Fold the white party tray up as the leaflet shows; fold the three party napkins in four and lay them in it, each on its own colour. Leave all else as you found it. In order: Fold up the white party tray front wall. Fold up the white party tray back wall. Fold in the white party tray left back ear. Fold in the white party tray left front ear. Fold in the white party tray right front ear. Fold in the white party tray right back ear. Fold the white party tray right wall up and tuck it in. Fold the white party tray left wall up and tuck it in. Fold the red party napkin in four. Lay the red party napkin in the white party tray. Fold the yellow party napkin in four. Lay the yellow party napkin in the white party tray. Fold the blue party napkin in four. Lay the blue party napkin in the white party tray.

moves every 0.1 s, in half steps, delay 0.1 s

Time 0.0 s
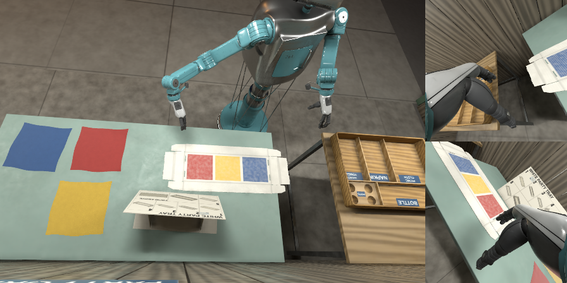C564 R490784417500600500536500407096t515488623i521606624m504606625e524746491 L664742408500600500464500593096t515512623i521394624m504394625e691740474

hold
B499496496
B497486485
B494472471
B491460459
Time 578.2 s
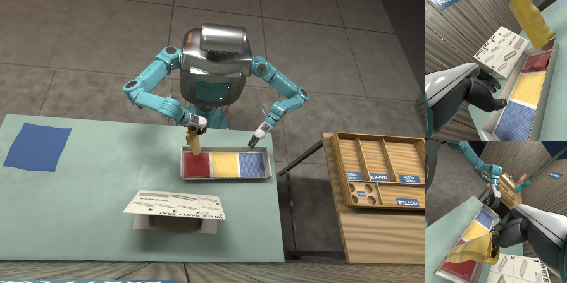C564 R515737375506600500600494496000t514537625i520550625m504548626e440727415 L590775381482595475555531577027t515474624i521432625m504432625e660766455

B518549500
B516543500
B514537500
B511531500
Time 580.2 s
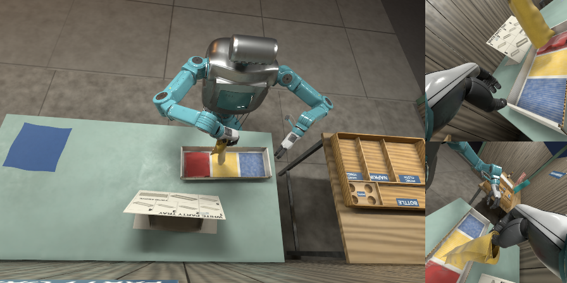C564 R546737363507600500600493496000t514537625i520550625m504548626e474727402 L621775369482595475555531577027t515474624i521432625m504432625e694766443

hold
hold
hold
hold
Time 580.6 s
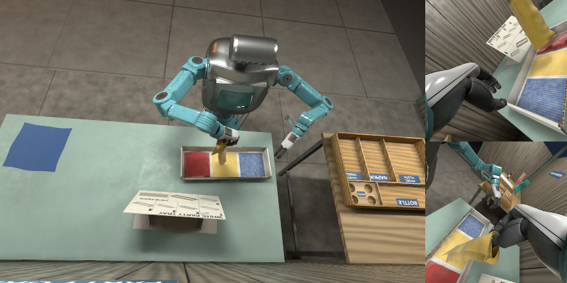C564 R546737363507600500600493496000t514537625i520550625m504548626e474727402 L621775369482595475555531577027t515474624i521432625m504432625e694766443

hold
hold
hold
hold
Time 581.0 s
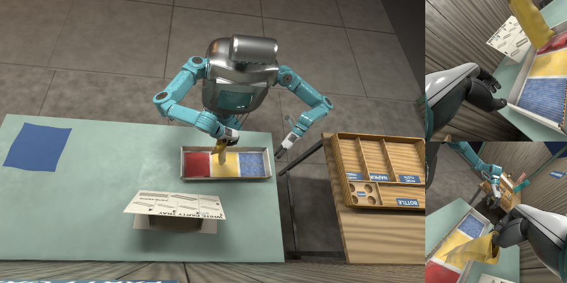C564 R546737363507600500600493496000t514537625i520550625m504548626e474727402 L621775369482595475555531577027t515474624i521432625m504432625e694766443

hold
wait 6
R508500500500504500500
R518500500500510500500
R530502500500516498500
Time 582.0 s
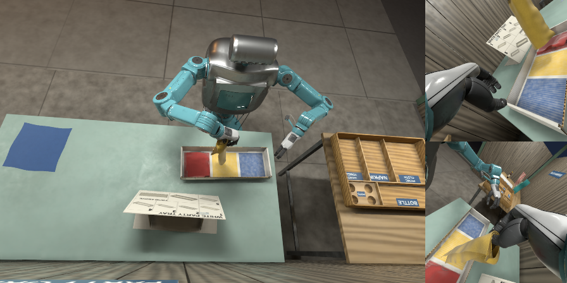C564 R546737363507600500600493495000t514537625i520550625m504548626e474727402 L621775369482595475555531577027t515474624i521432625m504432625e694766443

R538504500500520498500
R540504500500522498500
R540504500498524498500
R540504500498524498500
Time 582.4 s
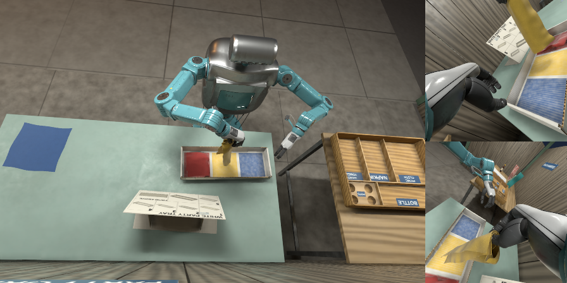C564 R554738363507600499598493482000t515537625i520550625m504548626e476726402 L621775369482595475555531578027t515474624i521432625m504432625e694766443

R538506500500524498500
R536508498500522498500
R534508498500522498500
R532512498498522500500
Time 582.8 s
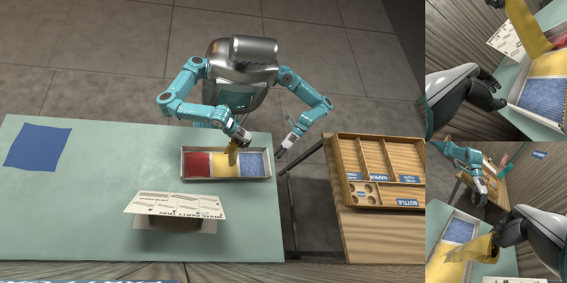C564 R562739363508600497593491465000t515537625i520550625m504548626e478725401 L621775369482595475555531578027t515474624i521432625m504432625e694766443

R532516498498524500500e510488498
R532522498498524498500e510490498
R528524498500524498500
R528526498500522498500
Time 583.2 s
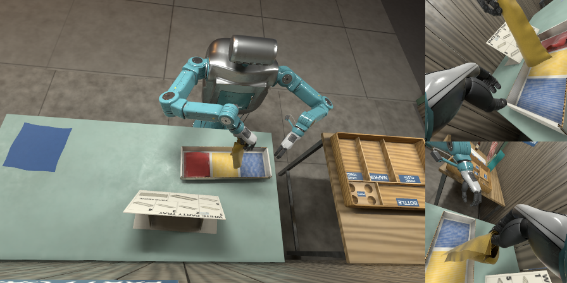C564 R569742362508600495586491450000t515537625i520550625m504548626e481723400 L621775369482595475555531578027t515474624i521432625m504432625e694767443

R526530500500522498500
R522528498498518500500
R514520500498512500500
hold
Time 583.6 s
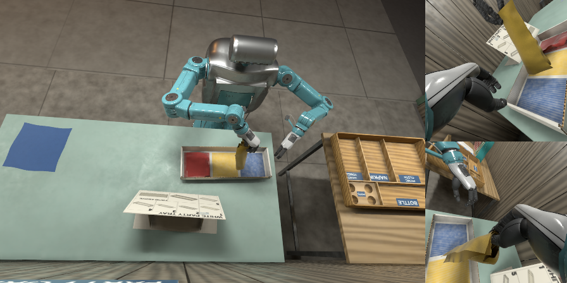C564 R574748362508599494577490437000t515537625i520550625m504548626e484723399 L621775369482595475555531578027t515474624i521432625m504432625e694767443

R502504500500502498500
hold
hold
hold
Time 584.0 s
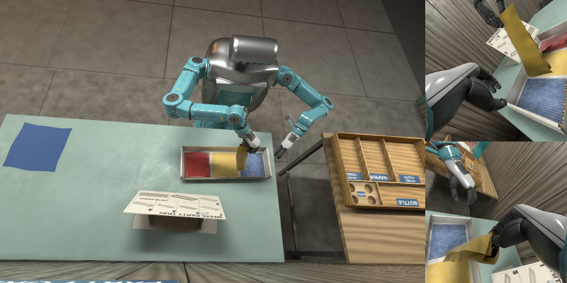C564 R575749362508599493575489435000t515537625i520550625m504548626e484723399 L621775369482595475555531577027t515474624i521432625m504432625e694767443

hold
hold
hold
hold
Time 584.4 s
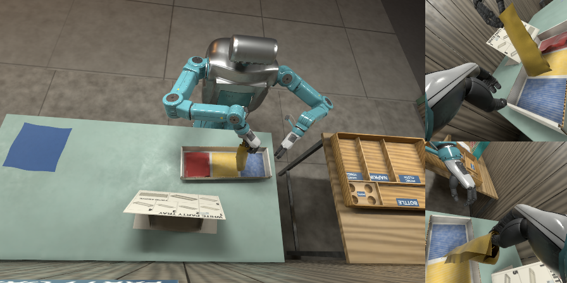C564 R575749362508599493575489435000t515537625i520550625m504548626e484723399 L621775369482595475555531577027t515474624i521432625m504432625e694767443

hold
hold
hold
hold
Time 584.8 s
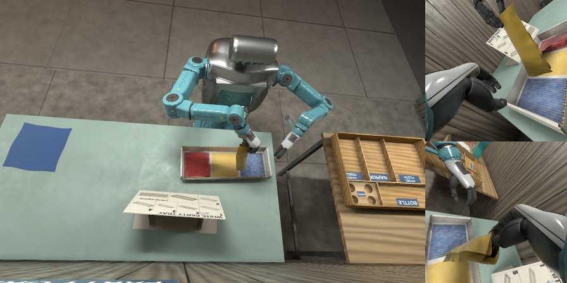C564 R575749362508599493575489435000t515537625i520550625m504548626e484723399 L621775369482595475555531577027t515474624i521432625m504432625e694767443

hold
hold
hold
hold
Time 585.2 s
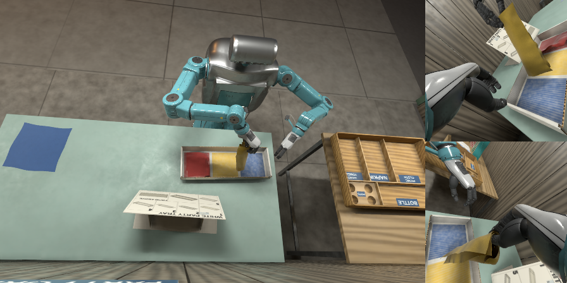C564 R575749362508599493575489435000t515537625i520550625m504548626e484723399 L621775369482595475555531577027t515474624i521432625m504432625e694767443

hold
hold
hold
hold
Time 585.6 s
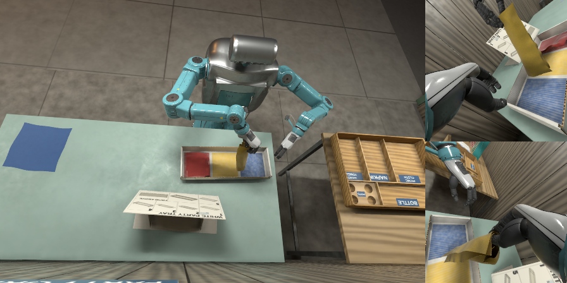C564 R575749362508599493575489435000t515537625i520550625m504548626e484723399 L621775369482595475555531577027t515474624i521432625m504432625e694767443

hold
R502510500
R504520502
R504532502498502498500
R500536502496500496500
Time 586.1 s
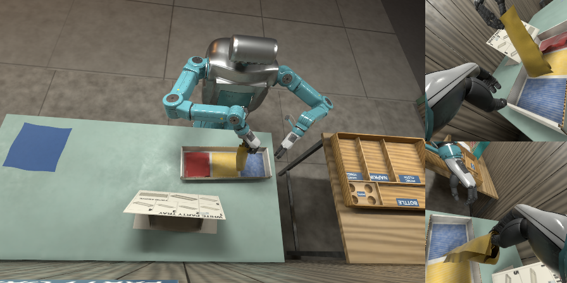C564 R575751362508599493575489435000t515537625i520550625m504548626e484724399 L621775369482595475555531577027t515474624i521432625m504432625e694767443

R490534502496496494500
R480528502496492494500
R468524500494490494500
R458522500494490492500e448522522
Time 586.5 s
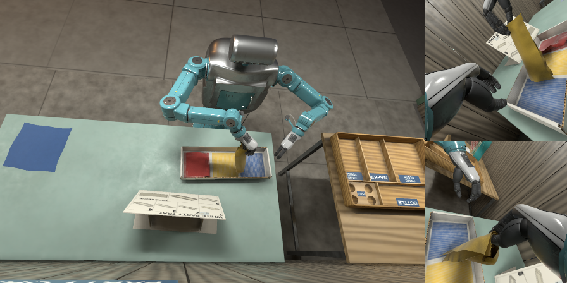C564 R574758362512599490576484437000t515537625i520550625m504548626e480730399 L621775369482595475555531577027t515474624i521432625m504432625e694767443

R456520502496488492500
R458520504496488494500
R460522502496488494500
R460524500498486494500
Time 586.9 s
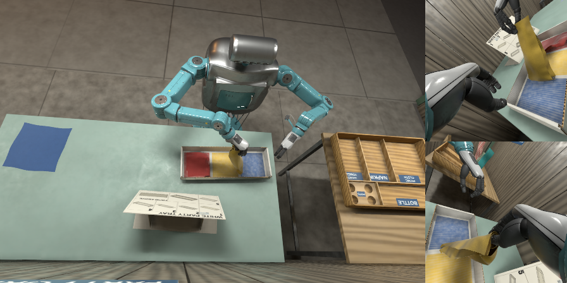C564 R565762362518598487580478445000t515537625i520549625m504548626e469735404 L621775369482595475555531577027t515474624i521432625m504432625e694766443

R462524500498486494500
R464524500496486494500
R464526500496486494500
R464526500498486494500
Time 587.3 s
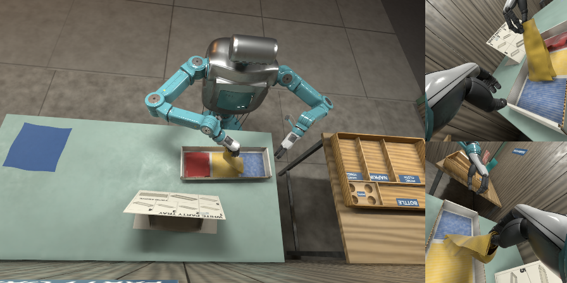C564 R557767363524596487584473453000t515537625i520549625m504548626e461741410 L621775369482595475555531577027t515474624i521432625m504432625e694766443

R466526500498486496500
R468528500498486496500
R468530498498486496500
R466530498498486494500
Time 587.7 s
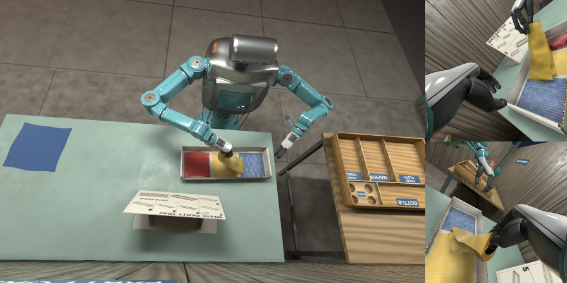C564 R550773363528595488588469463000t515537625i520549625m504548626e456746415 L621775369482595475555531577027t515474624i521432625m504432625e694766443

R466530500498486496500
R468530500500486496500
R468530500500486496500
R468532498498486496500
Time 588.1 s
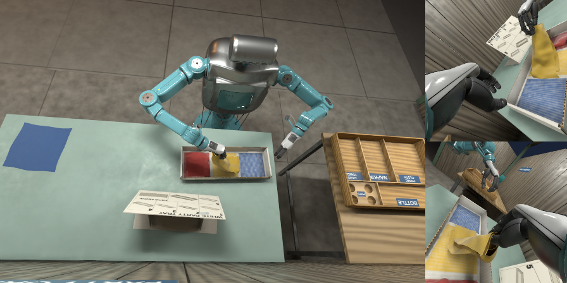C564 R544779363533594490590466472000t515537625i520549625m504548626e453751419 L621775369482595475555531577027t515474624i521432625m504432625e694766443

R470534500498486498500
R472532500500486498500
R472532500500486500500e498512506
R472530500500486500500e500510504
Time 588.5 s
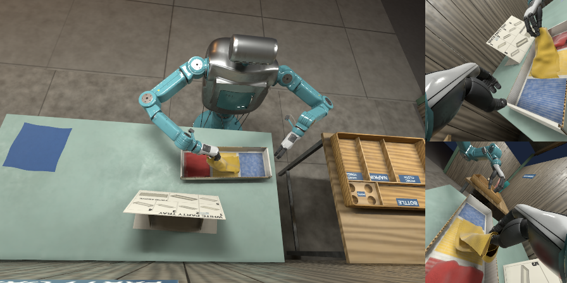C564 R537786363536593493591463482000t515537625i520549625m504548626e452756422 L621775369482595475555531577027t515474624i521432625m504432625e694766443

R478526500500488500500e502510502
R484518500500492498500e502508500
R492510498500496500500
hold
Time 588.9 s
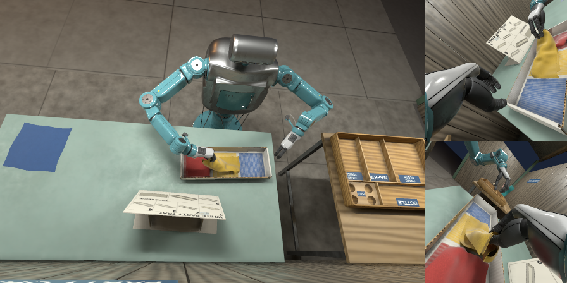C564 R533791363537593496592462490000t514537625i520549625m504548626e452758422 L621775369482595475555531577027t515474624i521432625m504432625e694766443

R500500500
hold
hold
R496494502500498500500
R492488504500496500500
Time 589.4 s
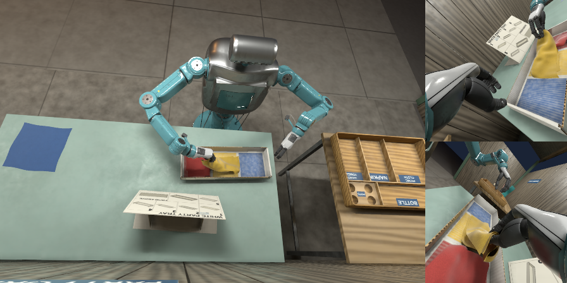C564 R532792363537593496592463490000t514537625i520549625m504548626e452758422 L621775369482595475555531577027t515474624i521432625m504432625e694766443

R488484504500496500500
R488484504
R488484504500496500500
R490486504
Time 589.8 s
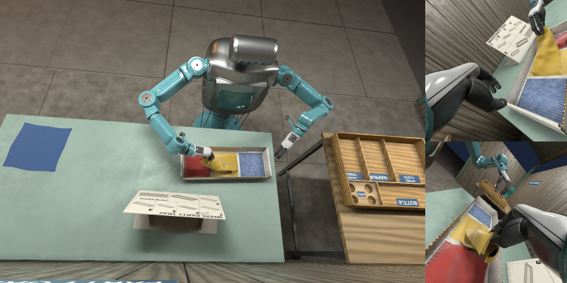C564 R530788364537593497593463492000t514537625i520549625m504548626e451757423 L621775369482595475555531577027t515474624i521432625m504432625e694766443

R492490502
hold
R500500500
hold
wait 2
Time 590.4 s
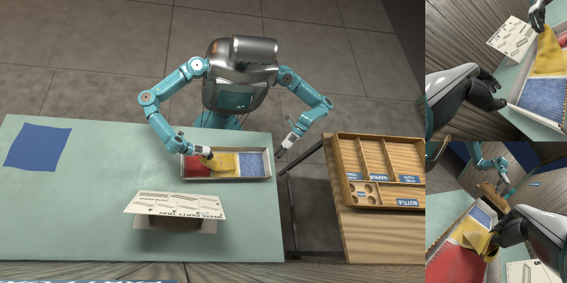C564 R529787364537593497593463494000t514537625i520549625m504548626e450756423 L621775369482595475555531578027t515474624i521432625m504432625e694766443

R508488500 L510500502
R518474500500502504500 L522500506500502500500
R532460500500504506500 L536498512
R542450502502506508500 L544496516502504500500
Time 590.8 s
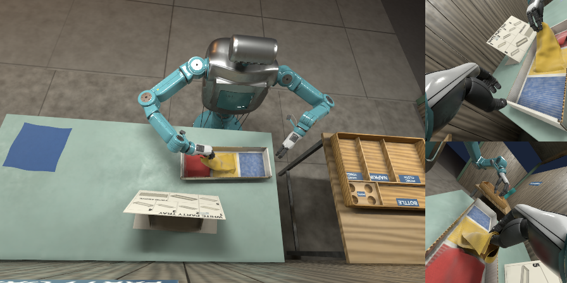C564 R531783364535593497593464493000t514537625i520549625m504548626e451755422 L624775370482595475556531577027t515474624i521432625m504432625e695765445

R546446500502506508500 L548496516502504498500
R546446498500506508500 L548496516500504498500
R544448500500506508500e522462472 L546496514500504500500e524426552
R542448502500506508500 L542494514502504500500e512462540
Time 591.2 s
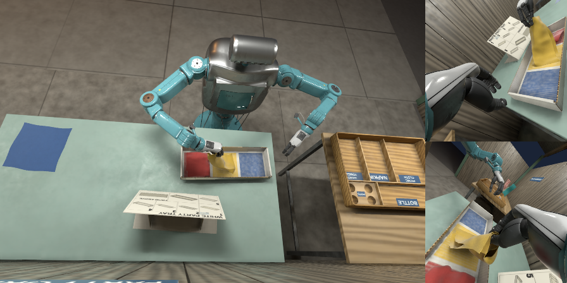C564 R540773364530595496595470488000t514537625i520549625m504548626e454750417 L634774373482595476558530576027t515474624i521432625m504432625e701754456

R542446500500508508500 L542494514e500520528
R544444500502512506500 L546496514502504498500e492556524
R548442500502514506500 L552496514e488558522
R548440500502514506500 L550494516500504498500e488546520
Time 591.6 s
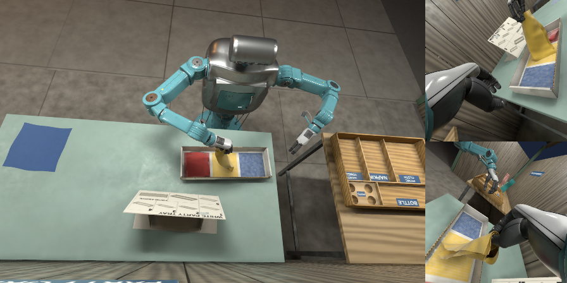C564 R549761364524597495595475481000t514537625i520549625m504548626e459741411 L644773376481596478560529574027t515474624i521432625m504432625e702755463

R548446498502514506500 L550498516e490538518
R548450496500516506500 L548496514502504500500
R550454496500516506500 L548496516502504500500
R552458496500514506500 L548494518502504498500
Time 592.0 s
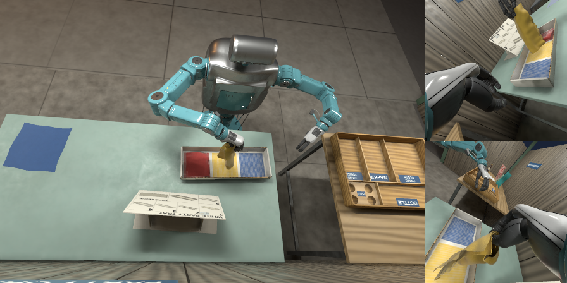C564 R559750363519598494593480471000t515537625i520549625m504548626e467732406 L654772379481596478562529573027t515474624i521432625m504432625e700763467

R556468498500512504500 L546494516502504498500
R560472500500512500500 L546494514502504498500
R564472502498512496500 L538496512
R564474500498512496500e546466490 L528496510
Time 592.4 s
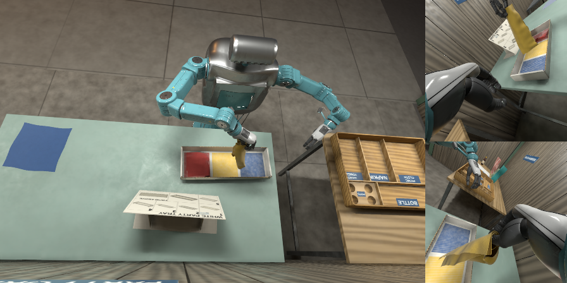C564 R571743363517598493591482462000t515537625i520549625m504548626e477724401 L664771383481596480565528571027t515474624i521432625m504432625e699767469

R566478500498512498500 L516498506500502500500
R568480500498512498500
R570488500498512496500
R570490500498512496500
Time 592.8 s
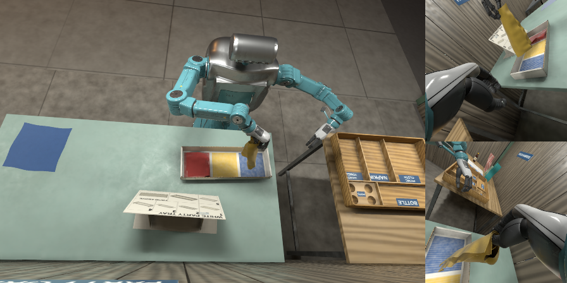C564 R585739363517598490587480454000t515537625i520549625m504548626e488717399 L667771384481596480565528571027t515474624i521432625m504432625e698767470

R570494502498510496500
R570496502496506496500
R570500500496506494500e556488498
R570500500496506494500e558488502
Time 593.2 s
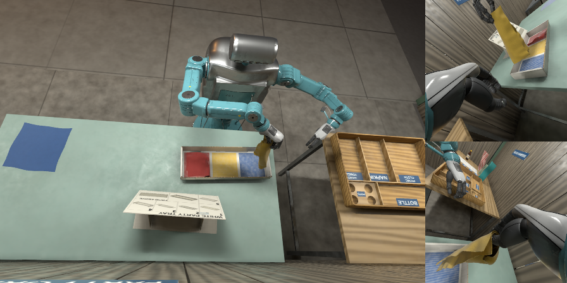C564 R600737363519597488583477450000t515537625i520549625m504548626e501715398 L667771384481596480565528571027t515474624i521432625m504432625e698767470

R570498500496506494500e562492502
R572498502496504494500e562492506
R570506504496504494500e560486510
R566510504496502494500e554486512
